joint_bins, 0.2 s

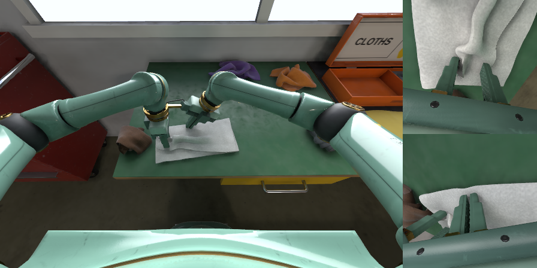R joints 76 18 -80 85 105 -74 76, 506 46 822, -5 52 -85, 7 -85 -53, 3. L joints 73 33 -75 106 117 -120 27, 436 127 824, -14 -2 -99, -98 -11 14, 34. Torso joints 259. Base. Head 0 57. Camera 169 0 1280, 54 0 -84, 0 -100 0

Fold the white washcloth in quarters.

128 128 128 128 128 128 128 16 126 131 125 145 112 130 139 120 128 128 128 128 128 128
